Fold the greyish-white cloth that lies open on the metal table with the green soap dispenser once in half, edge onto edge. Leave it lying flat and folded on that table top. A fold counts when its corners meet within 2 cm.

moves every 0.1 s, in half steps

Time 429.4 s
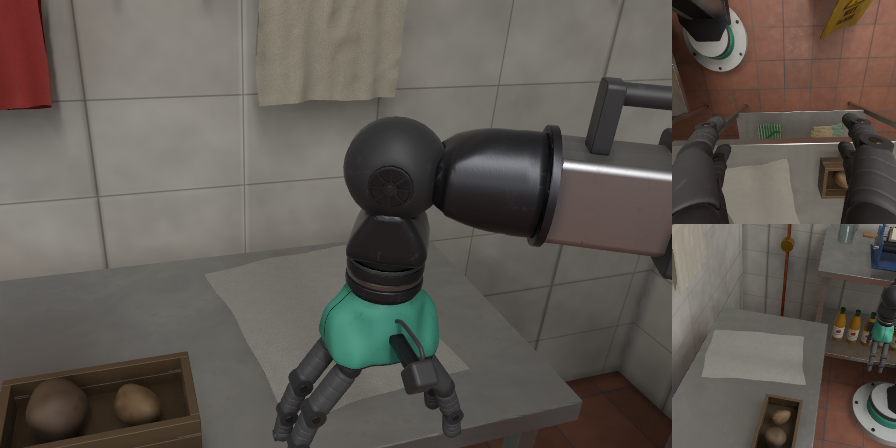C527 R514603352500600500405500469126t518426647i518574647m482574647r482426647e538541347

Rt500501500i500499500m500499500r500501500
R494500515500508500500t500509500i500491500m500491500r500509500
R484500538500518500500t500512500i500488500m500488500r500512500
R474500561500526500500t500511500i500489500m500489500r500511500
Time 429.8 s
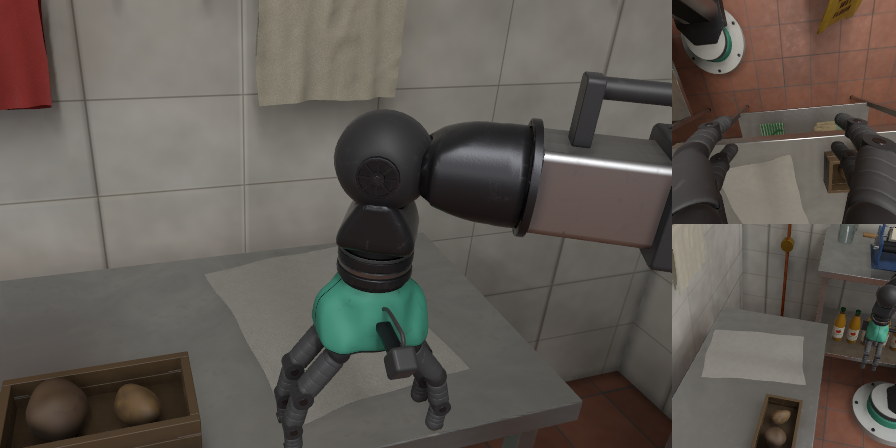C527 R512603357500600500403500477111t518436647i518563647m482563647r482437647e537541350

R468500574500534500500t500508499i500490499m500490499r500510499
R464500580500538500500t500506500i500489500m500489500r500511500
R465500582500538500500t500505500i500489500m500489500r500511500
R467500584500538500500t500506500i500488500m500488500r500512500
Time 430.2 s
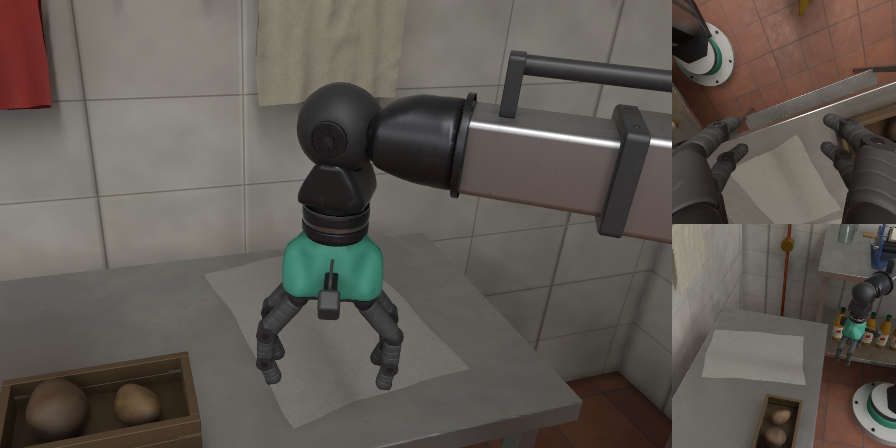C527 R504603375500600499400500506090t518444647i518551647m482551647r482449647e528541366

R467500584500538500500t500507500i500489500m500489500r500511500
R467500582500536500500t500508500i500489500m500489500r500511500
R465500582500536500500t500508500i500490500m500490500r500510500
R465500584500538502500t500509500i500495500m500495500r500505500
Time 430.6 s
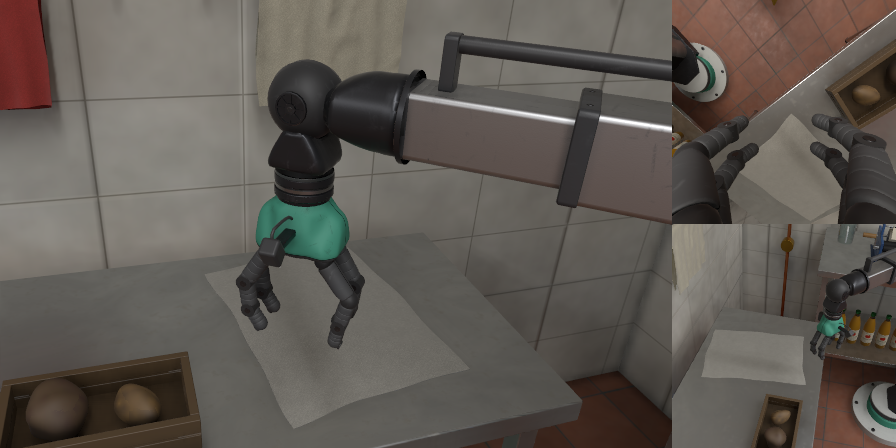C527 R496603393500600498406501534068t518454647i518538647m482538647r482462647e520541382

R467500584500538502500t500509500i500496500m500496500r500504500
R469500584500538500500t500509500
R467500586500536500500t500506499i500487498m500487498r500513498
R467500586500536500500t500503500i500499500m500499500r500501500
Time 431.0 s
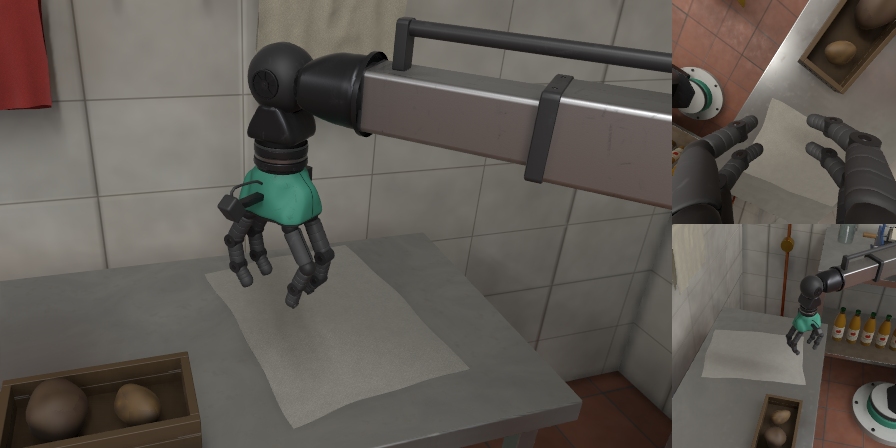C527 R488603412499600498420500559051t518464646i518531646m482531646r482469646e512541400

R467500584500538500500t500507499i500491498m500491498r500509498
R467500584502538500500t500501501i500505501m500505501r500495501
R467500586502536500500t500499500
R469500588500536502500i500506501m500506501r500494501
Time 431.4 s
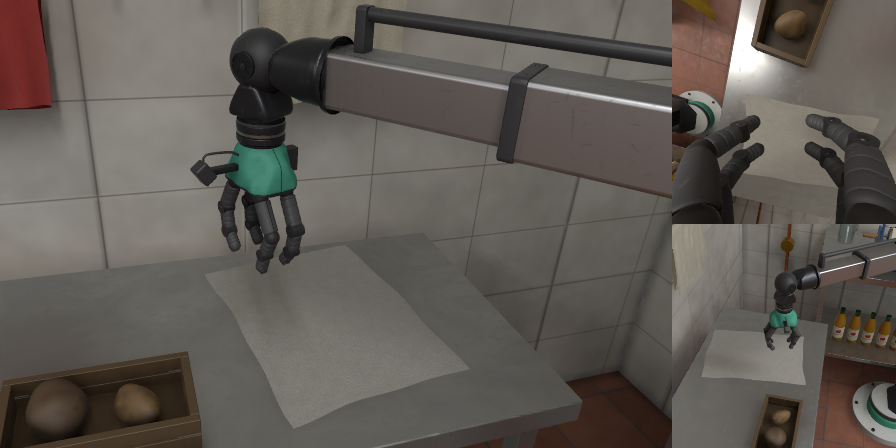C527 R481603432499600499440500580052t518466647i518533647m482533647r482467647e504541417

R469500586500538502500
R469500586500538500500
R469500586500538500500
R471500588500538500500
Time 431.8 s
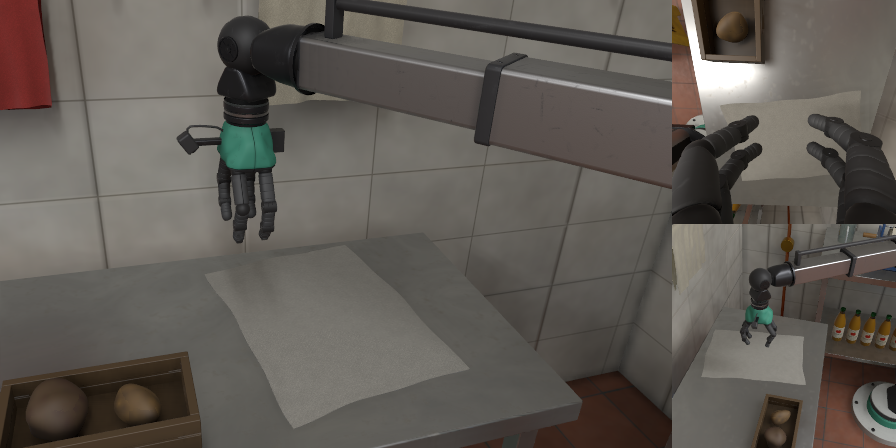C527 R474603451498600499466501594054t518465646i518535647m482535647r482465647e496541435

R471500588500536502500
R469500586502536502500
R471500588502538500500
R471500588500538500500
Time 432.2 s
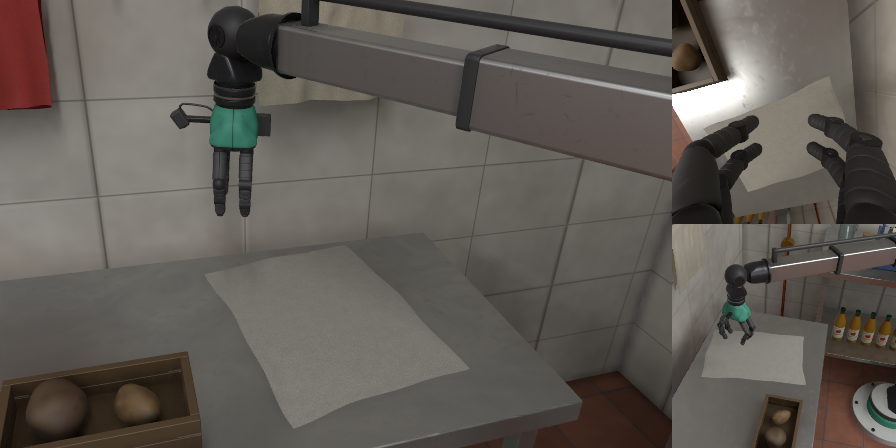C527 R468603468497600500491500600054t518465646i518535647m482535647r482465647e489541453

R471500588500536502500
R471500588500536502500
R473500587500538500500
R478500577502532500500
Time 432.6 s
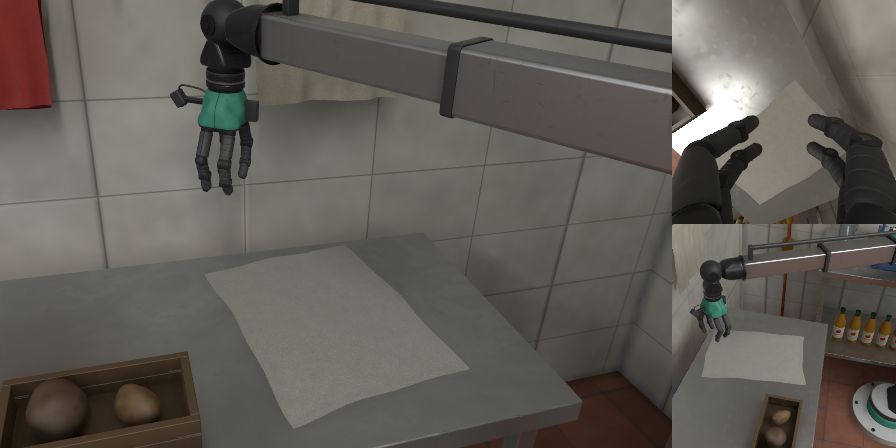C527 R461603490497600500523501597054t518465646i518535647m482535647r482465647e482541472

R482500556502524500500
R489500531500514500500
R495500513500506500500
R500500502
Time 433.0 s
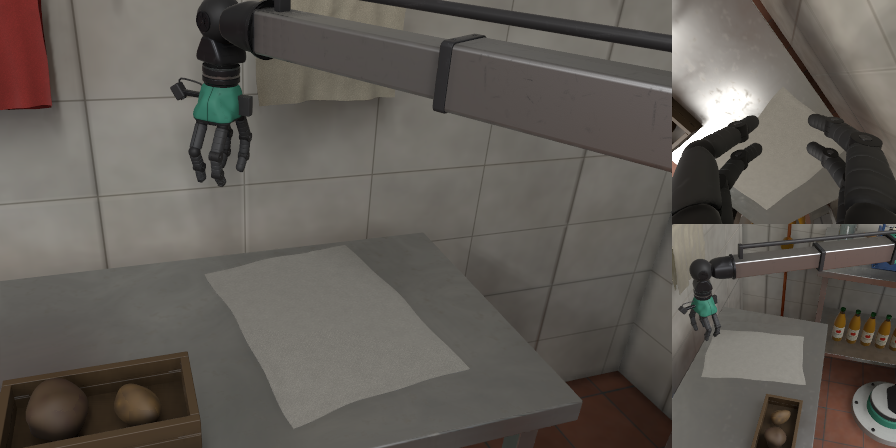C527 R459603496497600501532500595054t518465646i518535647m482535647r482465647e479541479

hold
hold
R500504500
R500512500e502512500
R500524500e502524500
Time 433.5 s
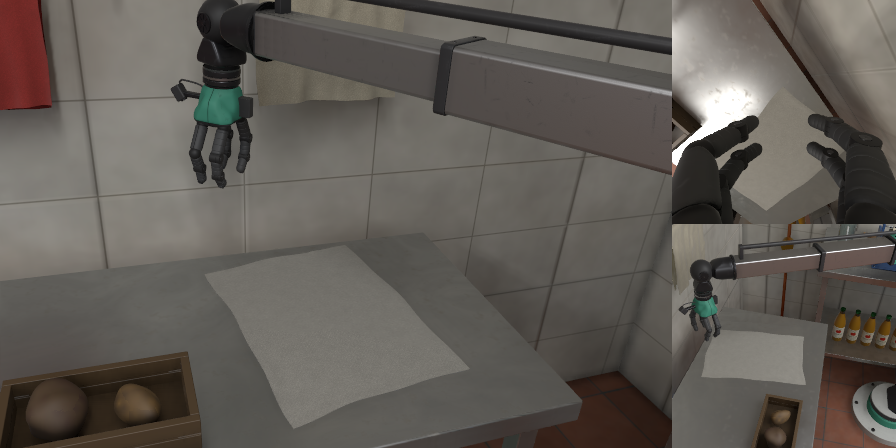C527 R459604496497600501532500595054t518465646i518535647m482535647r482465647e479543479

R500536500e502534500
R500546500e502542500
R500554500e500544500
R500556500e500544500
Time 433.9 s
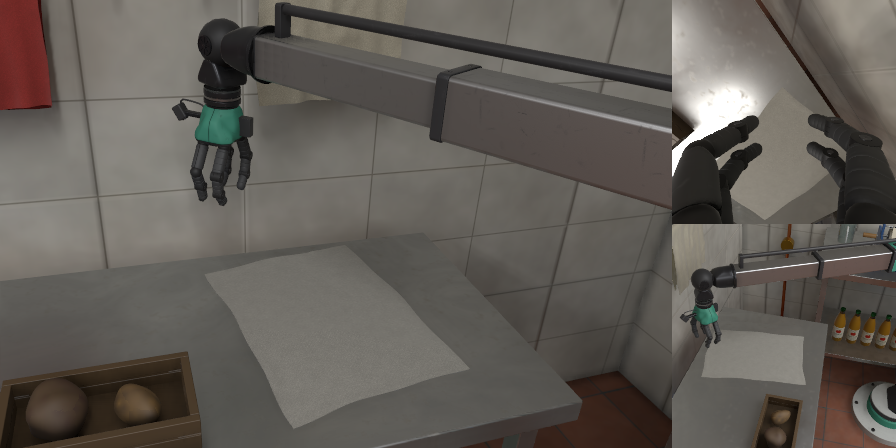C527 R459613496497600501532500595054t518465646i518535647m482535647r482465647e479551479

R500556500e500542500
R500556500e502542500
R500556500e502542500
R500556500e502542500
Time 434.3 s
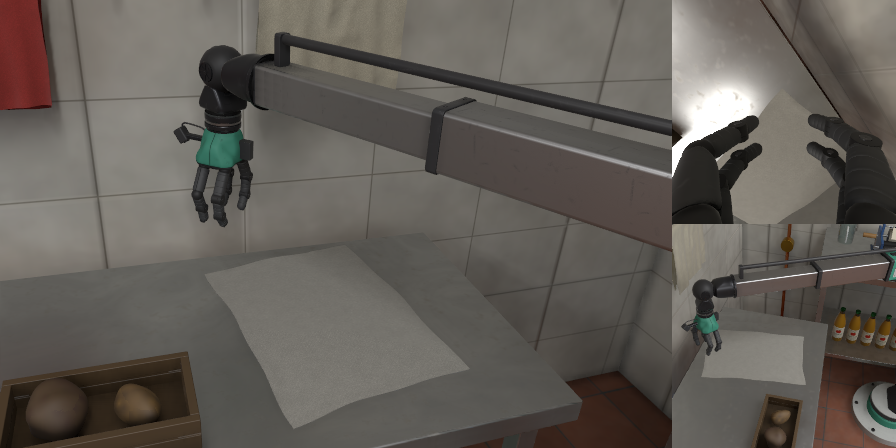C527 R459623496497600501532500595054t518465646i518535647m482535647r482465647e479561479

R500558500e502542500
R500556500e502542500
R500556500e502542500
R500558500e502542500
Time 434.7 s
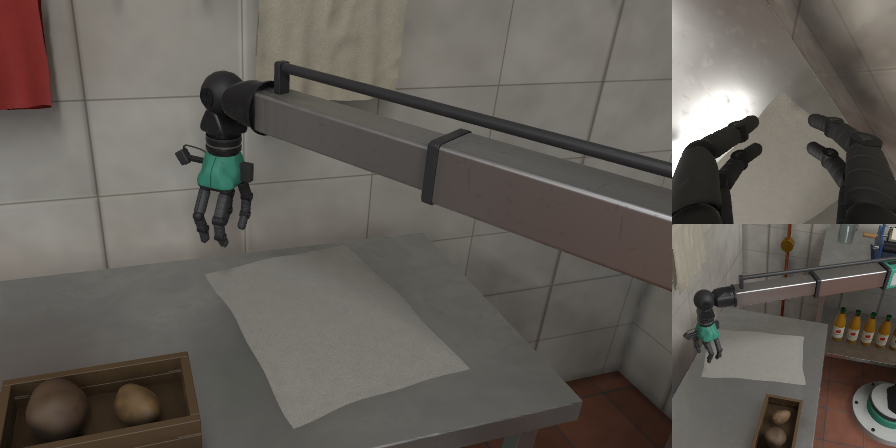C527 R459633496497600501532500595054t518465646i518535647m482535647r482465647e479571479

R500556500e500542500
R500556500e502542500
R500554500e502542500
R500546500e502542500
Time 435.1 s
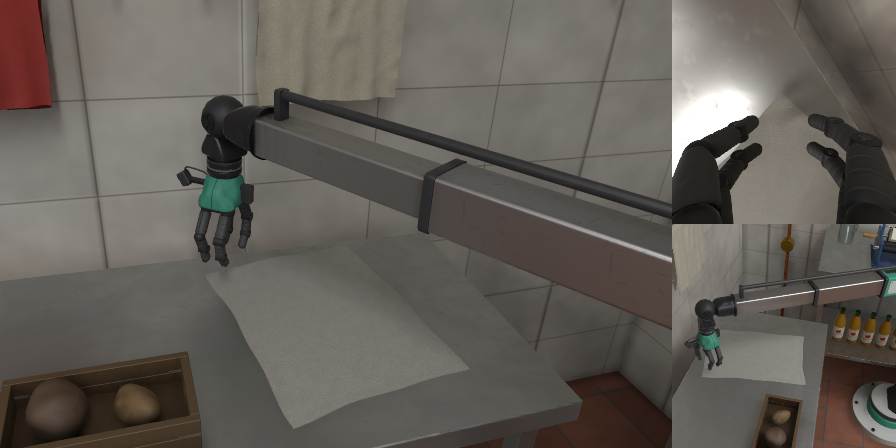C527 R459643496497600501532500595054t518465646i518535647m482535647r482465647e479581479

R500532500e502532500
R500514500e502514500
hold
hold
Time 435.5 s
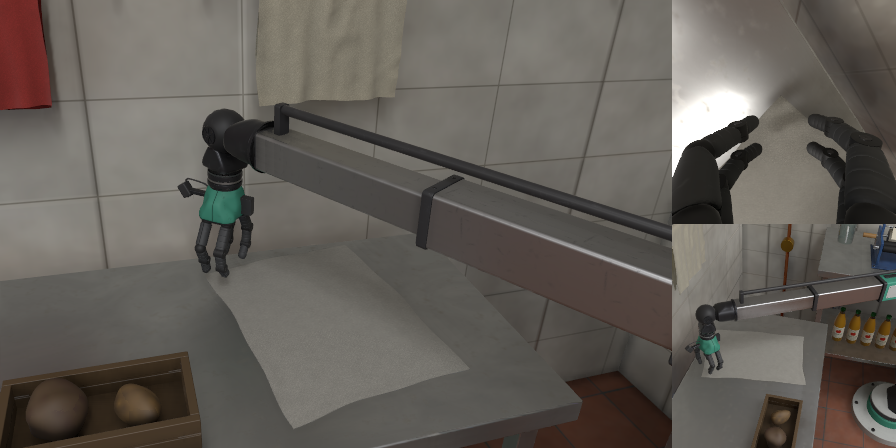C527 R459647496497600501532500595054t518465646i518535647m482535647r482465647e480586479

hold
R490500501500498500500
R480500504
R478500504500498500500
R482500502500496500500
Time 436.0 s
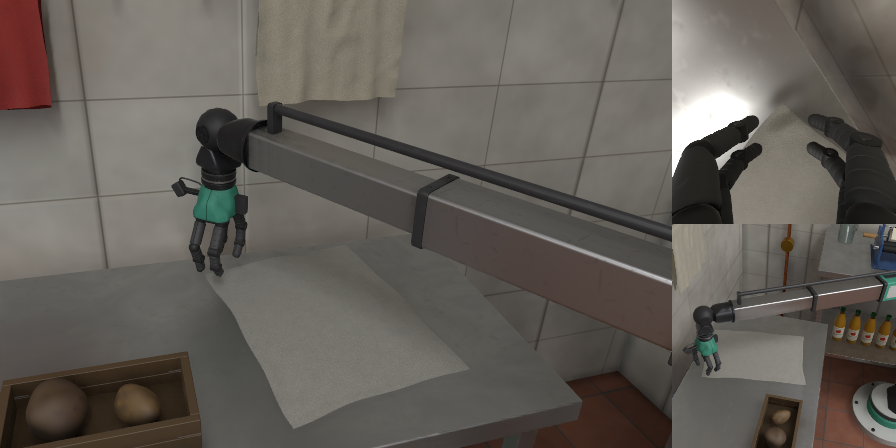C527 R456647496497600501530500595054t518465646i518535647m482535647r482465647e476586480

R490500501
hold
R500500500
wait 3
R500502500
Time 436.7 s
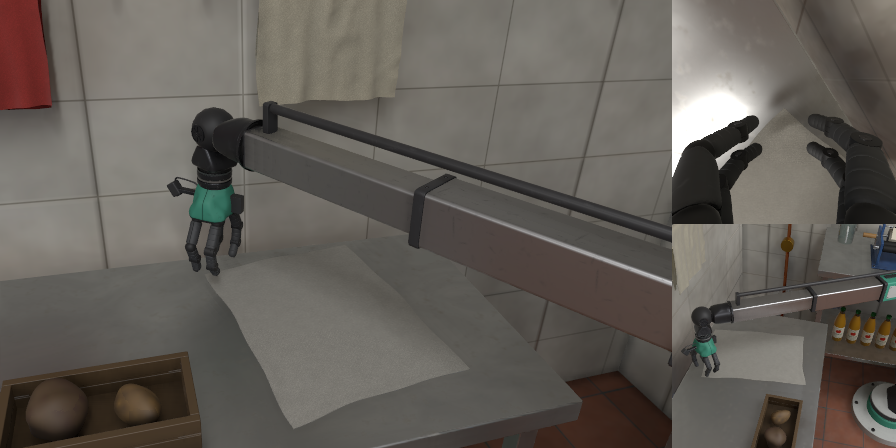C527 R454647496497600501529500596054t518465646i518535647m482535647r482465647e475586480

R500504500
R500504500
R500504500
R500506500
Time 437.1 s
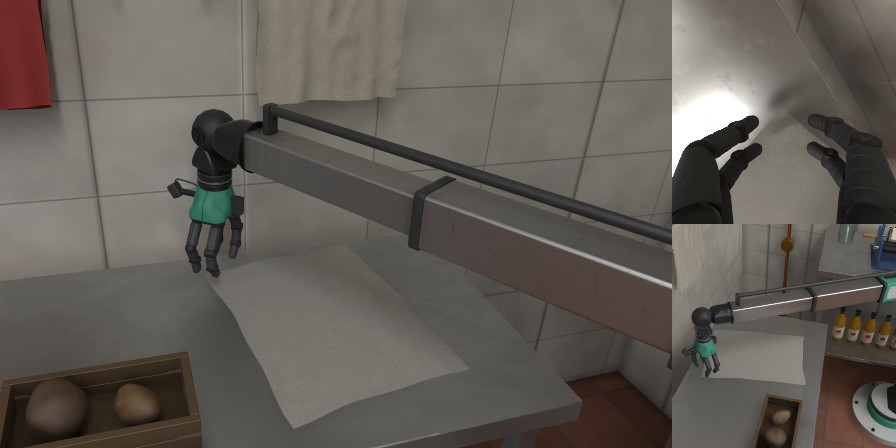C527 R454648496497600501529500596054t518465646i518535647m482535647r482465647e475587480

R500506500
R500508500
R500508500
R500508500
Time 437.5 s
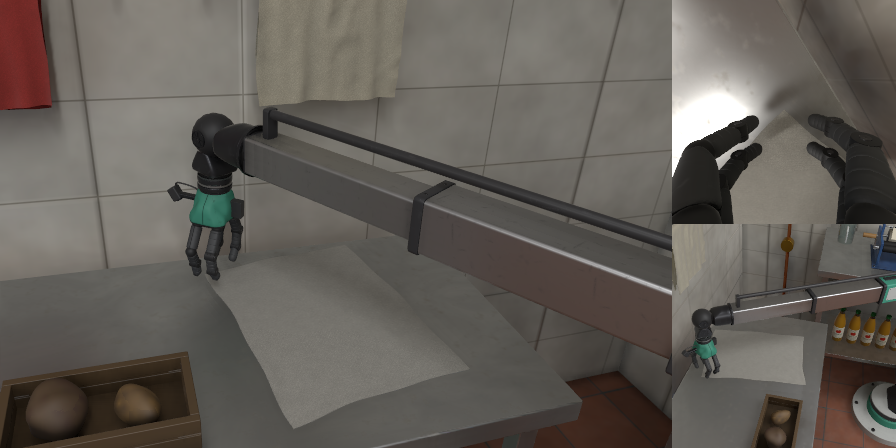C527 R454650496497600501529500596054t518465646i518535647m482535647r482465647e475588480

R500508500
R500510500
R500510500
R500510500
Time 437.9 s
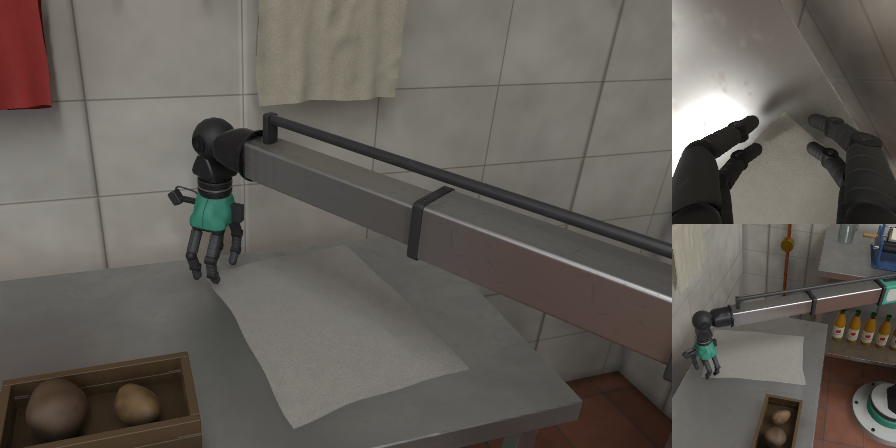C527 R454652496497600501529500596054t518465646i518535647m482535647r482465647e475590480

R500510500
R500510500
R500510500
R500510500
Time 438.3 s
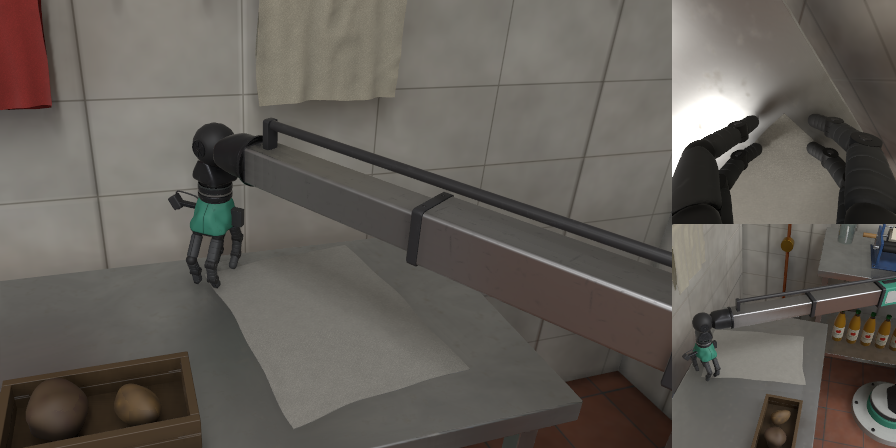C527 R454654496497600501529500596054t518465646i518535647m482535647r482465647e475592480

R500510500
R500500500e500500500
hold
hold
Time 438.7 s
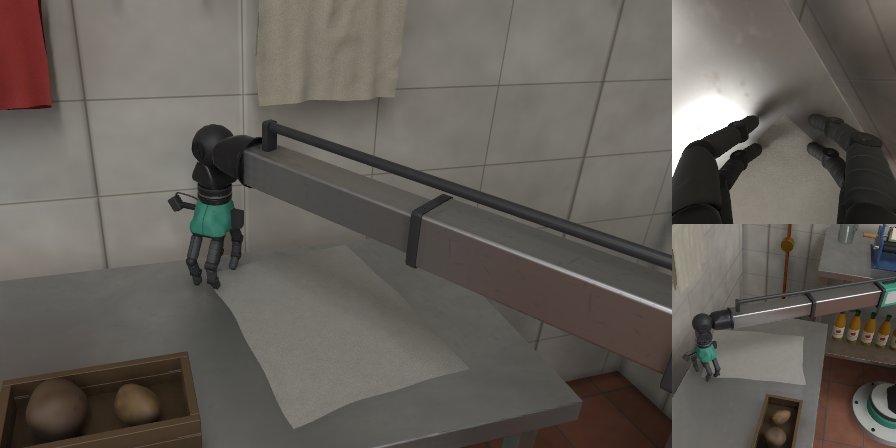C527 R454654496497600501529500596054t518465646i518535647m482535646r482465646e475593480

hold
hold
hold
R500502500
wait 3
Rt500505500i500495500m500495500r500505500
hold
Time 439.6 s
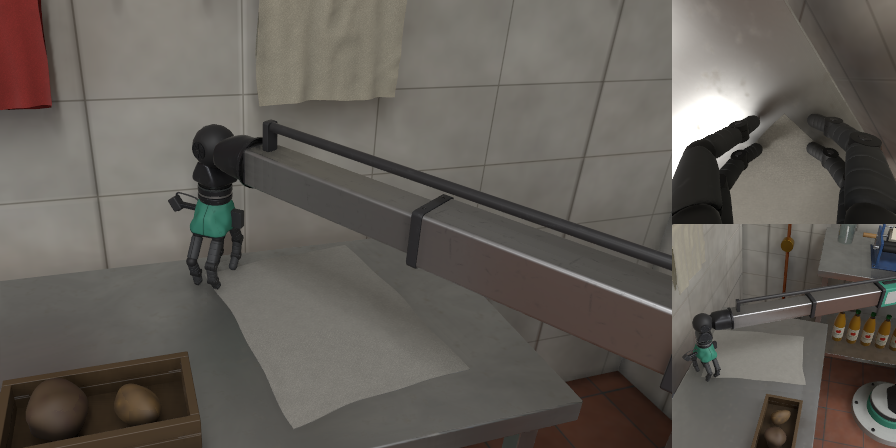C527 R454654496497600501529500596050t518467646i518533647m482534646r482466646e475593480

Rt500505500i500495500
Rt500505500i500495500m500495500r500505500
Rt500505500i500495500m500495500r500505500
Rt500505500i500494500
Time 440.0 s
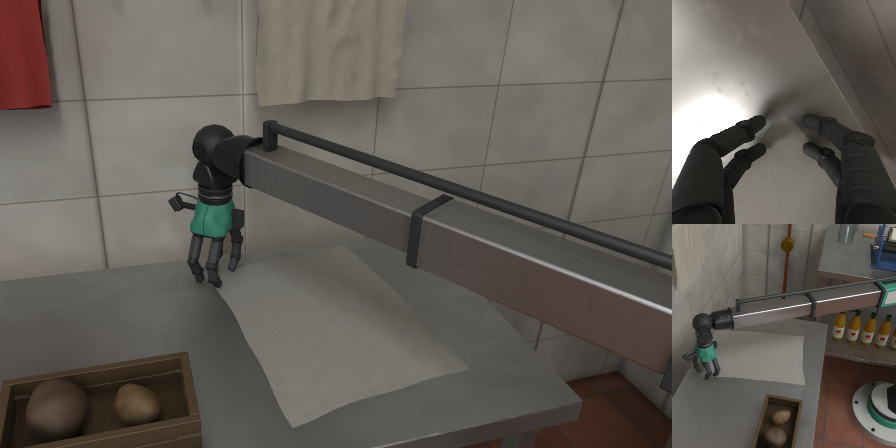C527 R454654496497600501529500596038t518474646i518527647m482530646r482471646e475593480

Rt500505500i500494500m500495500r500505500
Rt500505500i500494500
Rt500505500i500494500m500496500r500505500
Rt500504500i500494499m500496500
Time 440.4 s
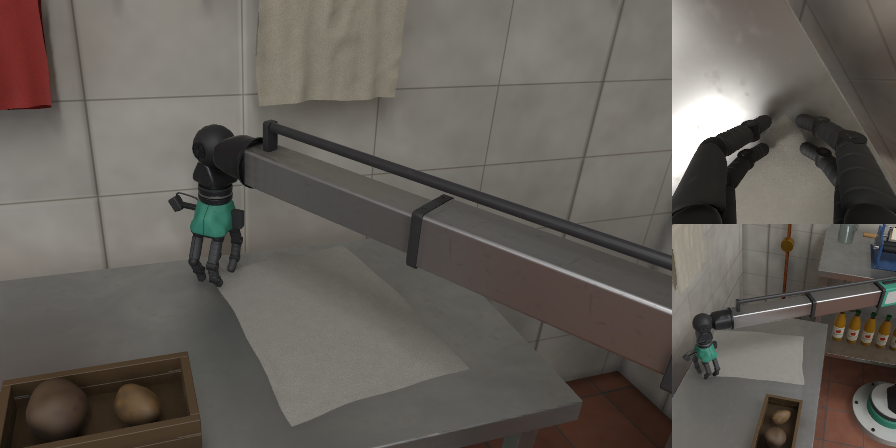C527 R454654496497600501529500596024t518480646i518520647m482526646r482474646e475593480

Rt500504500i500494499m500496500r500504500
Rt500504500i500495500m500496500r500504500
Rt500504500i500496500m500496500r500504500
Rt500504500i500496500m500496500r500504500
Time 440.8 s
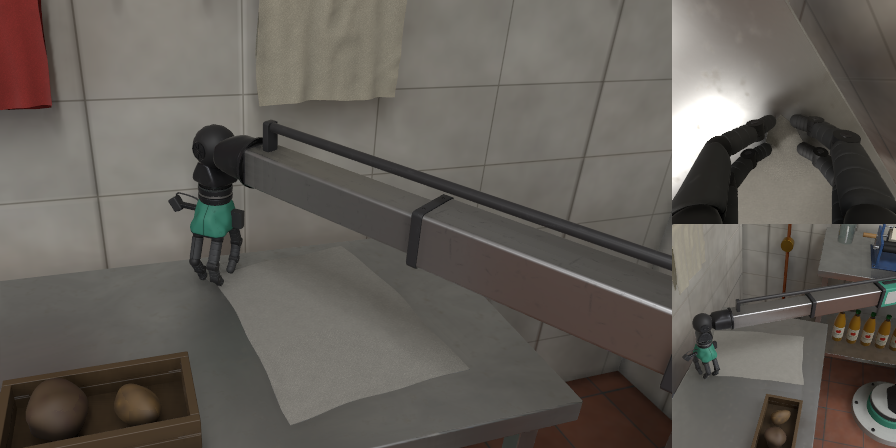C527 R454654496497600501529500596014t518485646i518514646m482522646r482478646e475593480

Rt500504500i500495500m500496500r500504500
Rt500504500m500496500r500504500
Rt500504500i500496500r500504500
Rt500504500i500495500m500496500r500504500
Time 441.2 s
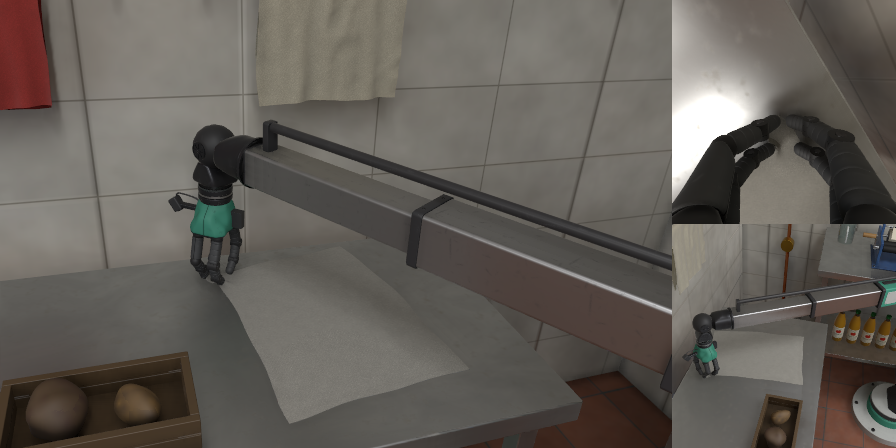C527 R454654496497600501529500596004t518490646i518510646m482519646r482481646e475593480

Rt500504500i500495500r500504500
Rt500504500i500495500m500496500r500504500
Rt500504500i500495500r500504500
Rt500505500i500494500m500496501r500504501
Rt500506499i500494499r500504500
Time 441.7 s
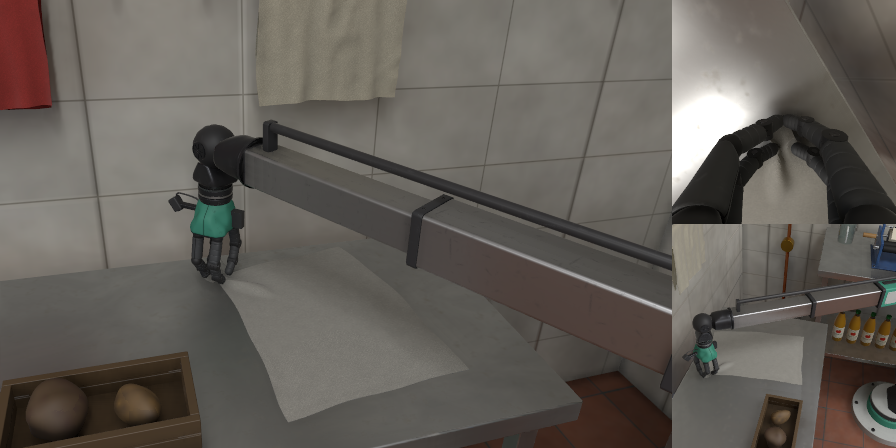C527 R454654496497600501529500596000t518493647i518506648m482515646r482485646e475593480

Rt500507499m500496500r500505500
Rm500495500r500505500
Rm500495500r500505500
R498504502m500495500r500505500
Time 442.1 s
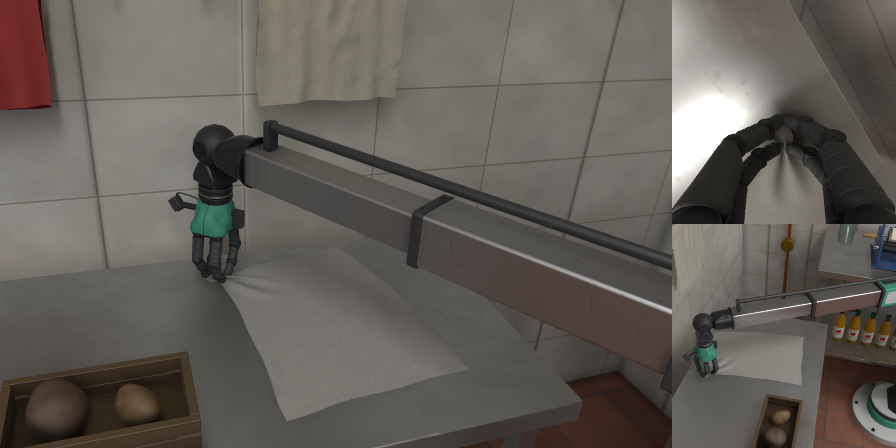C527 R454654496497600501529500596000t518495648i518506649m482511647r482489647e475593480

Rm500495500r500505500
Rm500495500r500505500
Rm500495500r500505500
Rm500498499r500502499
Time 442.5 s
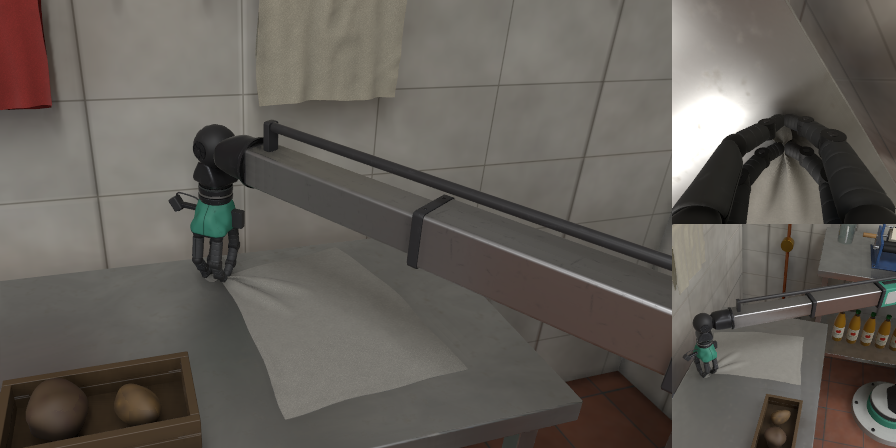C527 R454654496497600501529500596000t518495648i518507649m482508647r482492647e475593480

Rt500516492i500478488m500483491r500518491
Rt500526485i500465477m500469481r500531481
Rt500531479i500458468m500462473r500538473
Rt500530480
Ri500458469
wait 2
R500500500503500514500
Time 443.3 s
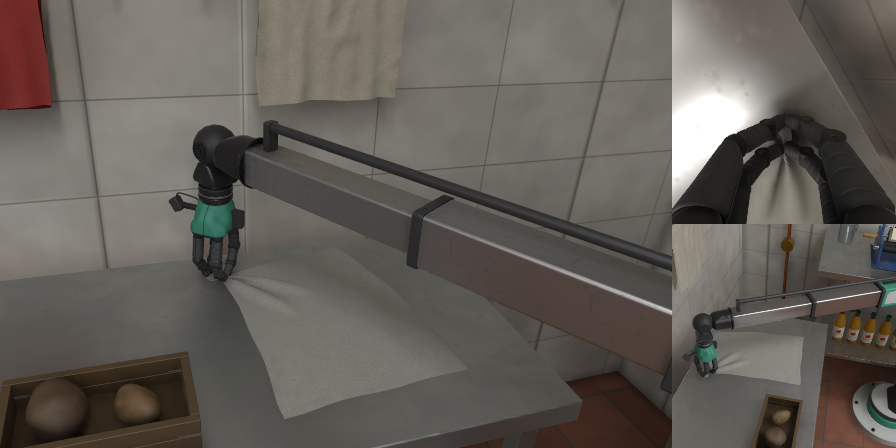C527 R454654496497600501529500596000t518497647i518506648m482507646r482493646e475593480

R502496500509500527500t500529481i500459470m500463474r500537474
R504492500509500531500t500518487i500470480m500474483r500527483
R504490500509500527500t500498496i500495493m500496495r500504495
R502492500506500515500t500485499i500514498m500513500r500487500
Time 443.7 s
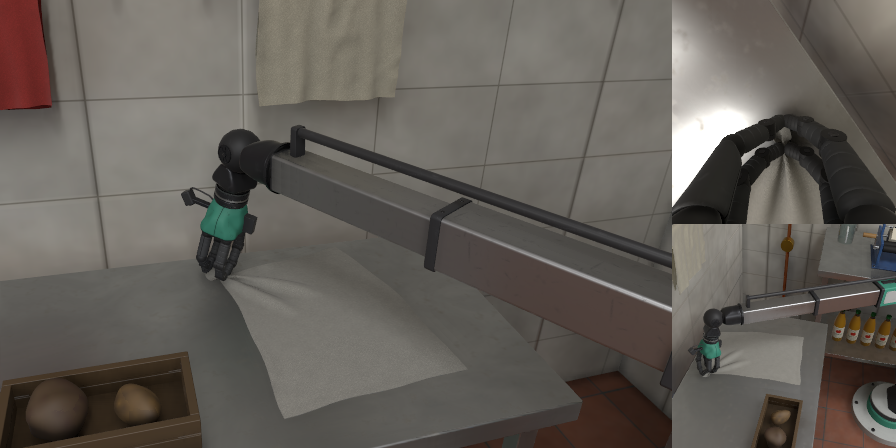C527 R455653496478597507529500596000t518495646i518505647m482507646r482493646e487593476

Rt500483500i500517500m500516501r500484501
R500500500500500502500m500517502r500483502
Rt500494501m500508501r500492501
Rm500502500r500498500
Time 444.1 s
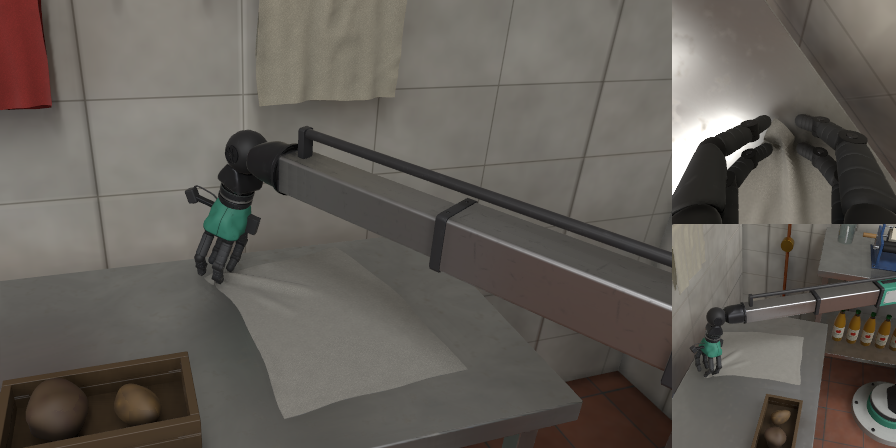C527 R455653496475597508529500596027t518478646i518521646m482523646r482477646e489593475

R498500500m500499500r500501500
R492500503
R486500503
R484502504500500498500
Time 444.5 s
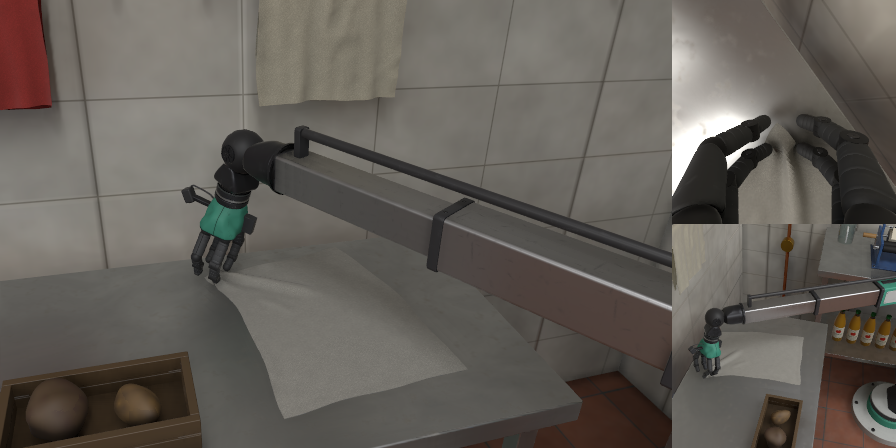C527 R453653497475597508529500596028t518478647i518522647m482522646r482478646e487593476

R485504506497500494500
R488506505497500488500
R494508503494500483500
R498506500494500483500
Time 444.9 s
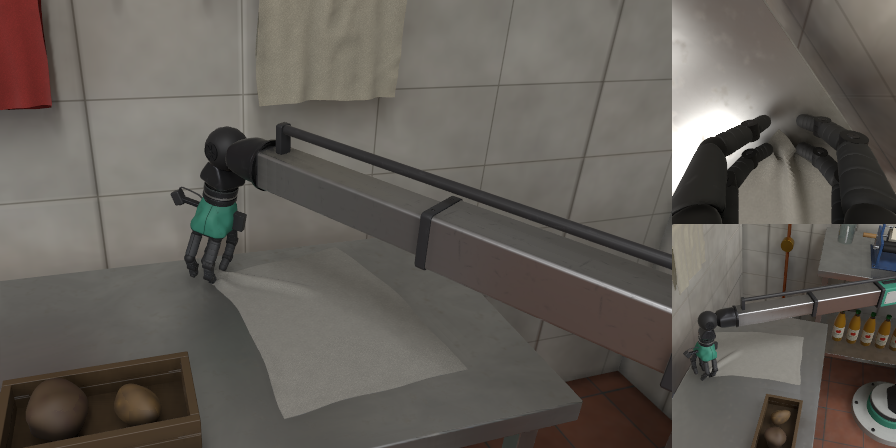C527 R451654497485599504529500596028t518478647i518522647m482522646r482479646e480593478

R498506502497500486500
R500504500497500492500r500499501
hold
Rr500498502
hold
Rt500505500i500496500m500497501r500501502
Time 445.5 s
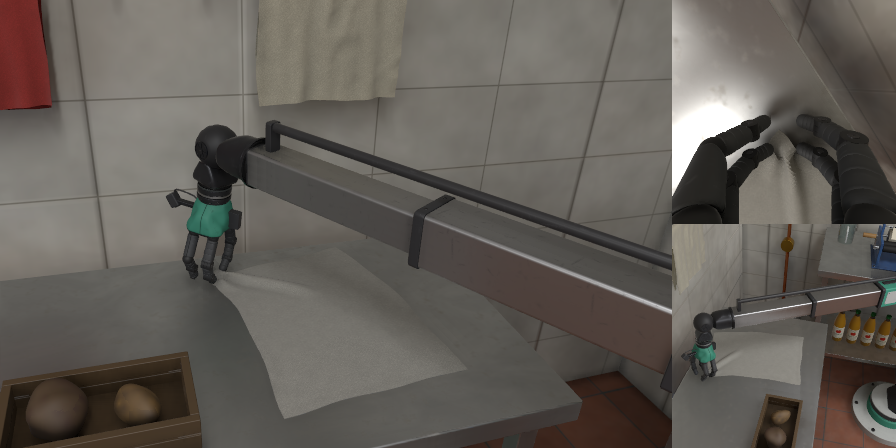C527 R451654497490599502529501596028t518478647i518522647m482522646r482480646e476593480

R500502502i500495500m500496500r500503501
Rt500506500i500495500m500495500r500504501
Rt500506500i500495500m500495500r500504501
Rt500505500i500495500m500495500r500504501
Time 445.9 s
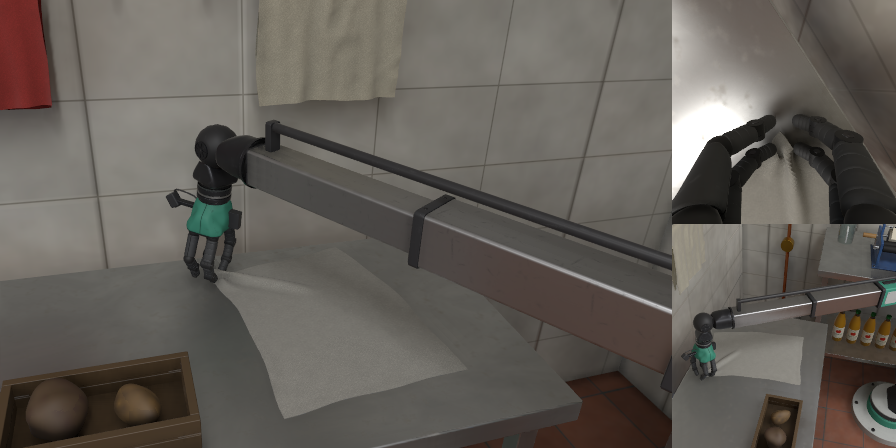C527 R451654497490599502529501596016t518485647i518517647m482518646r482484646e476593480

Rt500505500i500495500m500495500r500503501
Rt500505500i500495500m500495500r500504501
Rt500505500i500495500m500495500r500503501
Rt500505500i500495500m500495500r500503501
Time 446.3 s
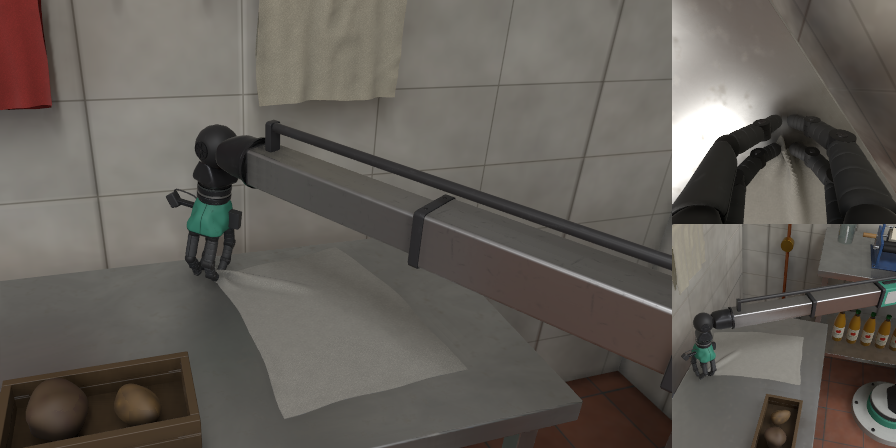C527 R451654497490599502529501596003t518492647i518511647m482513646r482489646e476593480

Rt500505500i500495500m500495500r500503501
Rt500505500i500495500m500495500r500503501
Rt500506500i500494500m500495500r500503501
Rt500505499i500493499m500495500r500503501
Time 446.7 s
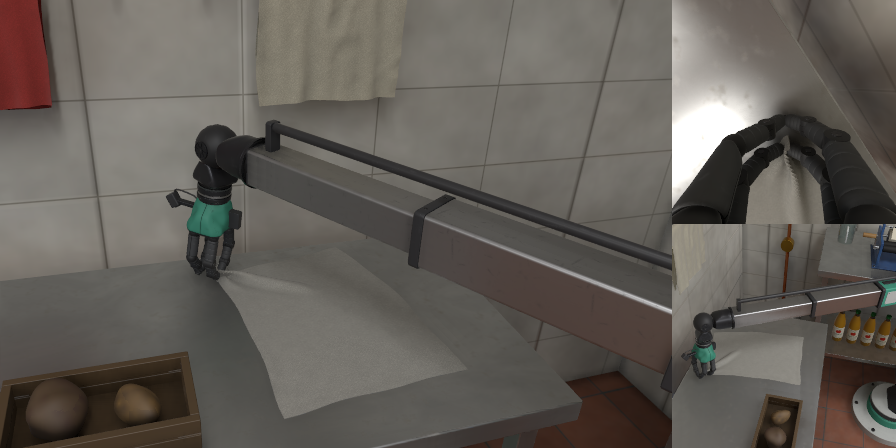C527 R451654497490599502529501596000t518495648i518508648m482509647r482492646e476593480

Ri500492499m500494500r500498501
Ri500492498m500493499
Rm500493499r500499500
Rm500493499
Rm500493499
Rt500510495i500485493m500490495r500508497
Rt500519489i500472484m500477487r500522489
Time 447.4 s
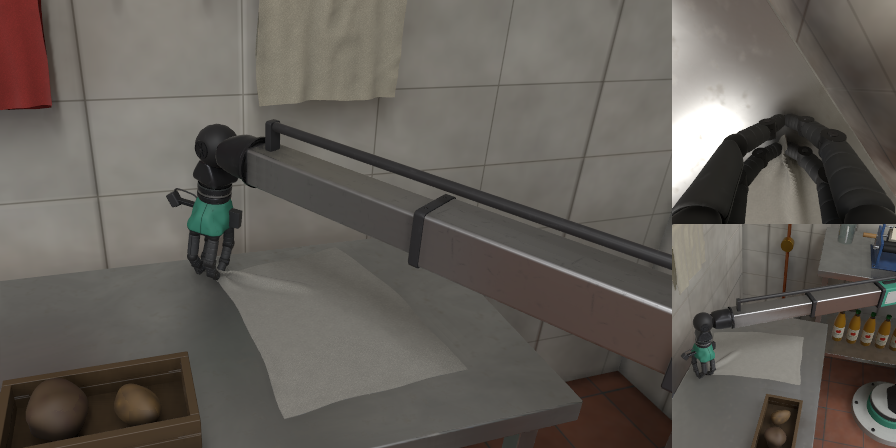C527 R451654498491600503529500596000t518496648i518507649m482506647r482490646e476593480

Rt500528482i500460472m500466476r500534479
Rt500530480i500457468m500462473r500537476
Rm500462473
Ri500457468
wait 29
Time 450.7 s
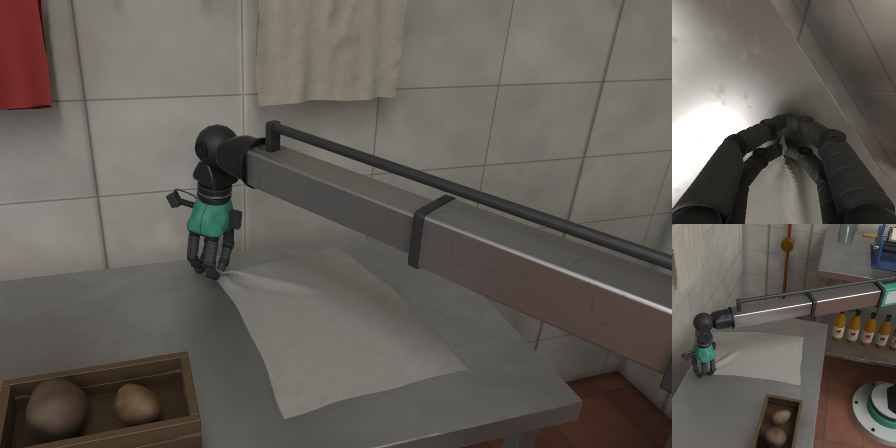C527 R451654497490599503529500596000t518497647i518506648m482506646r482491645e476593480

R502498500503500512500
R504494500504500522500
R508488501505500530500
R512482503504500536500
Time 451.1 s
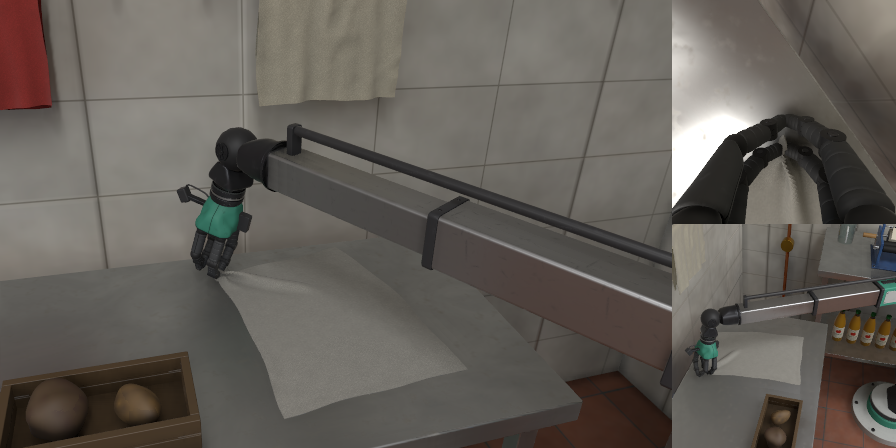C527 R452652498473596505529503596000t518497647i518506648m482506646r482491645e485593478

R517476504502498536500
R517474504500494536500
R521470508496488535500
R523468510493484531500
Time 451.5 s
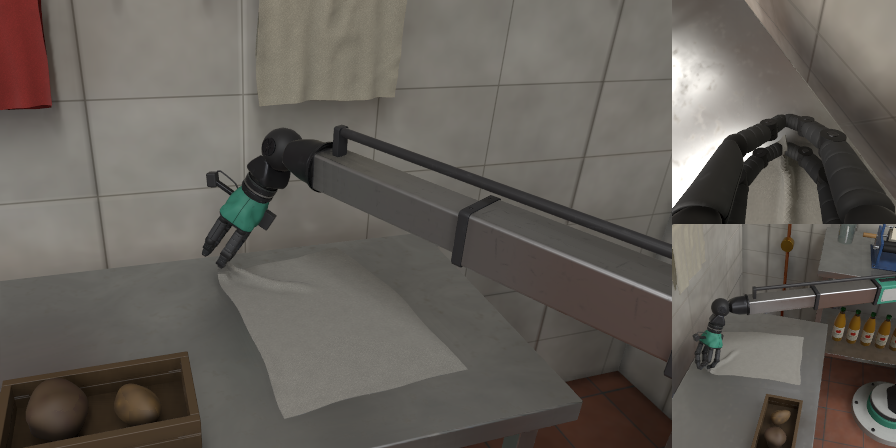C527 R455646499449586501520511597000t518497647i518506648m482505646r482491645e502593480

R526468513491480529500
R530466515491478527500
R536464518491478527500
R543460522489478527500
